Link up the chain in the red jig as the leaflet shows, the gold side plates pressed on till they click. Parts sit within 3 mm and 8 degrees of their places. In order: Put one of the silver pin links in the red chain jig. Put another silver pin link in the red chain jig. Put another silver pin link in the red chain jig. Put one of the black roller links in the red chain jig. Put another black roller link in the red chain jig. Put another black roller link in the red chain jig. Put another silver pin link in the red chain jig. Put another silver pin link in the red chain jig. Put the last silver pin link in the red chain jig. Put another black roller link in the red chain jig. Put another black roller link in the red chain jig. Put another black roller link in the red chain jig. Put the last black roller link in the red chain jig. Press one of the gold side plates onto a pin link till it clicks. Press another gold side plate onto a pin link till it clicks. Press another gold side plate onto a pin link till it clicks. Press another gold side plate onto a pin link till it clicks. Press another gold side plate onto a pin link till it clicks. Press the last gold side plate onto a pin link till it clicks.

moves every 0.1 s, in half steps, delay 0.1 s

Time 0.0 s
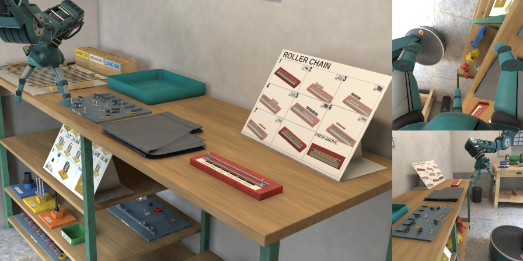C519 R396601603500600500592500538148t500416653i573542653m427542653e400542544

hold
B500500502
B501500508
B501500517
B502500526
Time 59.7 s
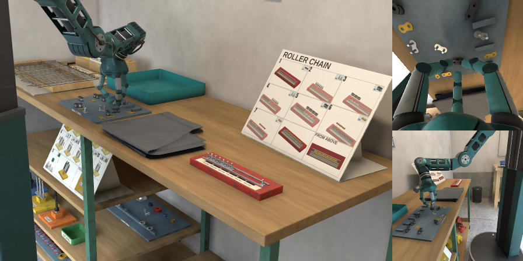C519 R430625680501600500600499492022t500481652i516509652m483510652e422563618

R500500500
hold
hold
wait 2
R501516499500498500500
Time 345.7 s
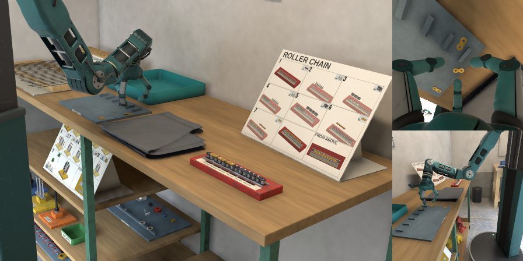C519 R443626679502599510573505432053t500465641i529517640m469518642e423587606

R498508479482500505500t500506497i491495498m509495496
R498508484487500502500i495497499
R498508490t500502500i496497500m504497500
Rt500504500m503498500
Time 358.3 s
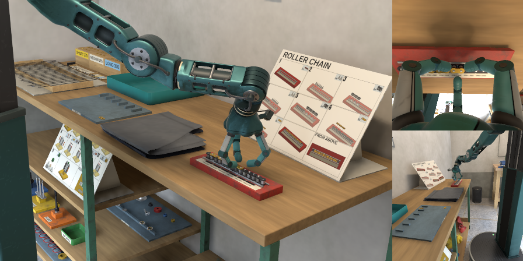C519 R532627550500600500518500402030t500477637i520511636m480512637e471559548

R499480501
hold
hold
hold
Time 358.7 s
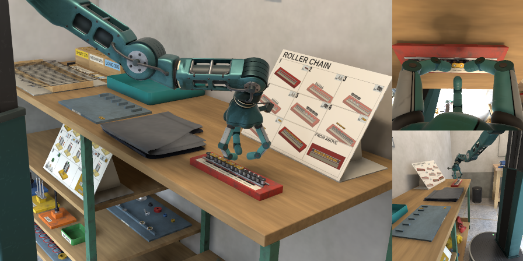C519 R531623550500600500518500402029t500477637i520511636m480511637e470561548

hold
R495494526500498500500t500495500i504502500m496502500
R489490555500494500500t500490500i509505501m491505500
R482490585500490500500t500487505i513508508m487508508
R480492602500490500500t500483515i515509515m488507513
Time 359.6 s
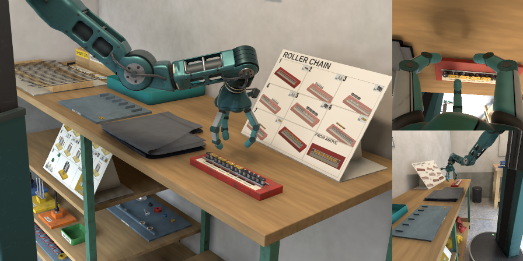C519 R526621577500600500527499404075t500453652i539523651m461523651e465571563

R469498603500490500500t500500499
R467498601500490500500t500500499
R464500598501490501500
R461498599501490501500
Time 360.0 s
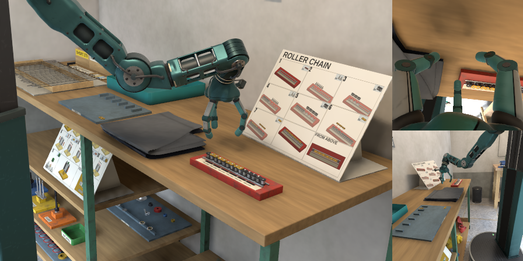C519 R519620599500600499535499406081t500452652i542524653m458524653e461575574

R458498596500490500500
R456500593500490500500
R451500592500490500500
R447500590503490500500
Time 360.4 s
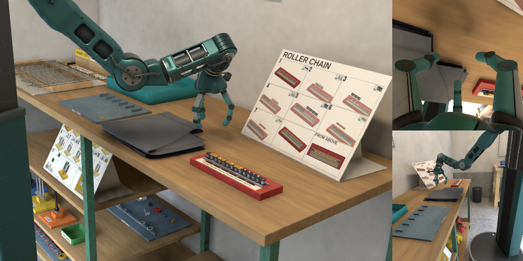C519 R510620619500600499541499409081t500452652i542524653m458524653e456577584

R444500585503490500500
R441500582500488500500
R437500581500490500500
R433502579501490501500
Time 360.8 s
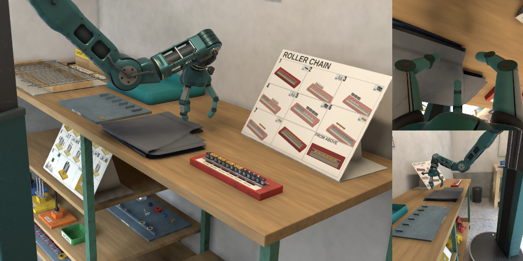C519 R499620637500600500548500412081t500452652i542524653m458524653e451579592

R428502575501490501500
R427502574500490500500
R424502571500490500500
R420502570501488501500
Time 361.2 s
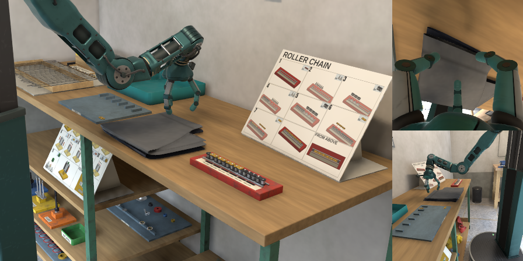C519 R484621653500600499554499416081t500452652i542524653m458524653e443581600

R418502568501488501500
R415504566501490501500
R414504564500490506500
R412504563497490511500
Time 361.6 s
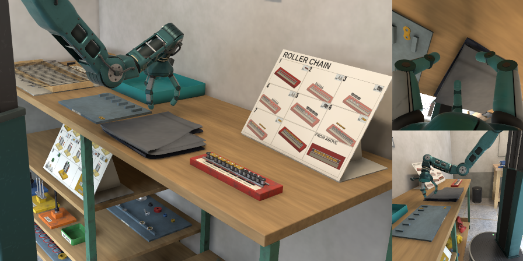C519 R467621668500600500561500421081t500452652i542524653m458524653e436582606

R411504564498490514500
R411508562498488514500
R421508554499490516500
R436508544499492516500
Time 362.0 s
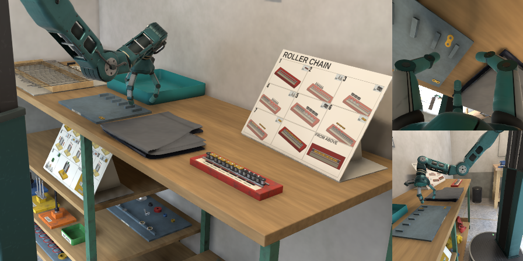C519 R448622681491600497567504426081t500452652i542524653m458524653e430579615

R458508529498494514500
R475506518499496513500
R490502507500498508500
R497500503
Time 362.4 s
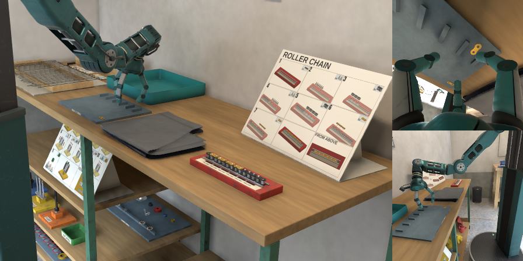C519 R437624687481598494570509429081t500452652i542524653m458524653e429575620

hold
hold
hold
hold
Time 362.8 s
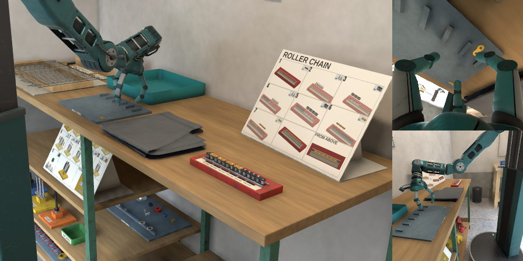C519 R437624688480598495570510429081t500452652i542524653m458524653e429574621

hold
R501512499
R501524499
R499526499
R500518500
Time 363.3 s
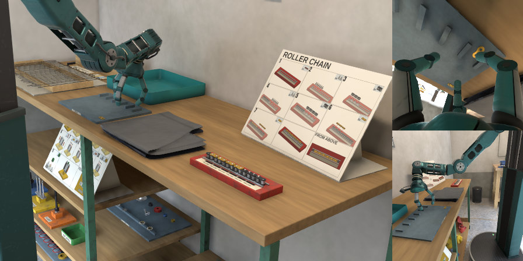C519 R437627688480598494570510429081t500452652i542524653m458524653e429574620

R500514500
R500510500
R499508499
hold
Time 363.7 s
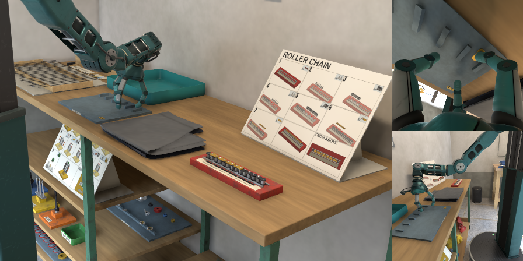C519 R437629688480598495570510429080t500452652i541524652m458524653e429574620

R488506492
R478506482
R465506473
R458506466
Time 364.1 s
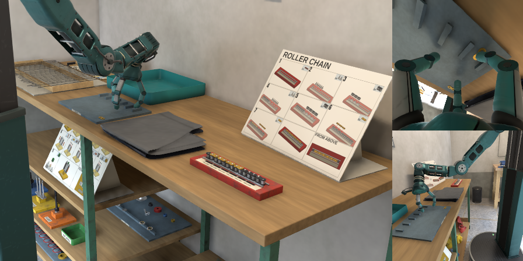C519 R435629686481598495570510429081t500452652i543525652m458524653e428577618

R460506467
R465506473i498499500
R467506485
R467506497i497499500
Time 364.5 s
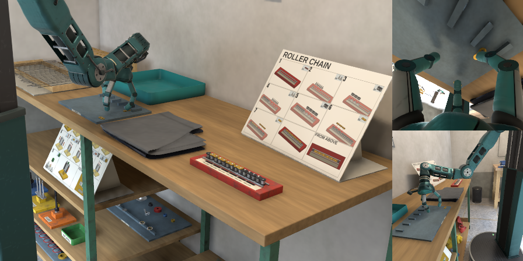C519 R428629680481598496570510429081t500452652i543525652m458524653e423584612

R463506504
R465506505
R475504503
R489500500i497499501
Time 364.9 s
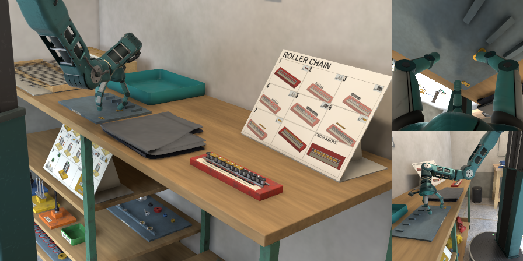C519 R421629681481598495570510429081t500452652i543525652m458524653e419585612

R496490499
R501480499t500503501i497498501m502499500
R516480504503500494500t500508494i501500500m507496494
R528490505504500487500t500512489m510494489
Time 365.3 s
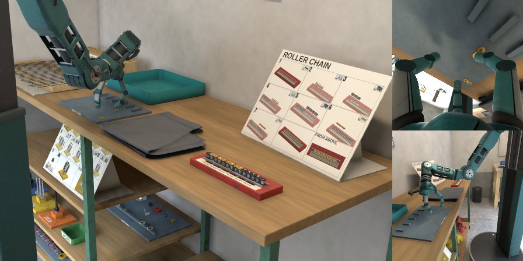C519 R421627681481598495570510429077t500453652i540523653m459524652e419585612

R536498506504500482500t500512487m510494487
R537502508504500482500t500512489m510494489
R533506506504500482500t500509494m510494494
R524510504505500483500m510494497
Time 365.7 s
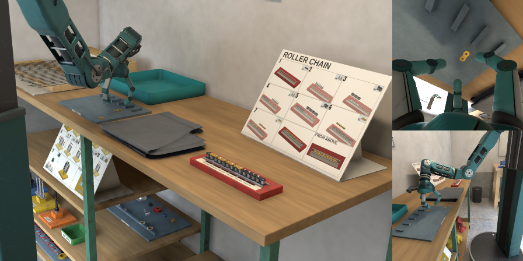C519 R428627683493600498571504429058t500469638i541524653m472516638e420585612

R516508501504500487500t500502499m506497499
R510506501m505497499
Rt500501500
Rt500503500
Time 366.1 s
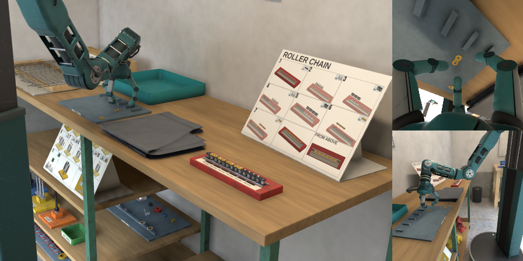C519 R432628683500600500571500429049t500472636i541524653m480511637e419585611

Rt500504500
R500500500
Rt500502500
hold
Rt500501500
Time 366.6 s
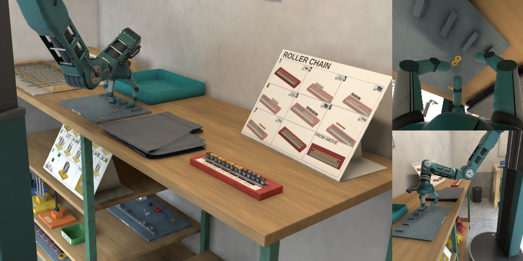C519 R432628683500600500571500429045t500477636i541524653m481511636e419585612

Rt500503499i497498499m502499499
Rt500508496i485492497m508495495
Rt500501500i496498498m500500501
Ri494497491m498501501
Rt500491503i492495488m491505503
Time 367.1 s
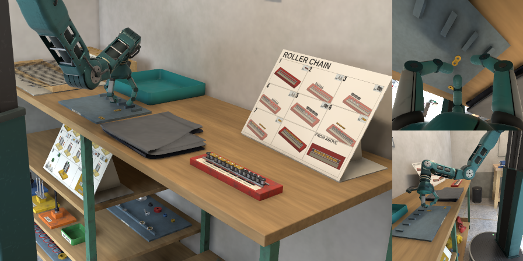C519 R432628683500600500571500429033t500481635i533519650m485509635e419585612

Rt500488501i495497488m488507501
Rt500486506i502501500m485508508
Rt500484513i511506511m487507512
Rt500484514i511506511m485509514
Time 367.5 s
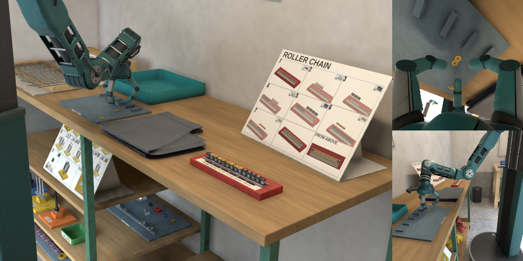C519 R432628683500600500571500429051t500467639i530517641m471517640e419585612

Rt500488509i511506508m489506509
Rt500493504m492504505
Ri504502502
hold
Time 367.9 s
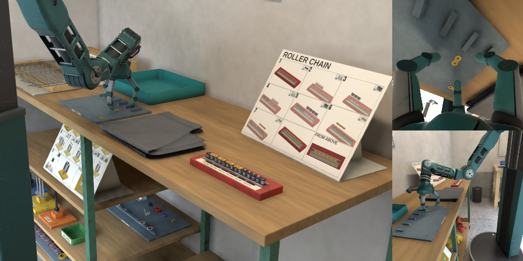C519 R432628683500600500571500429080t500453652i542524652m458524652e419585612

Rt500498500
Rt500501500i499499500m501499500
Rt500506497i494497498m506497498
Rt500511491i490494491m510494491
Rt500511489i490494490m510494489
Rt500512487i489494486m510494486
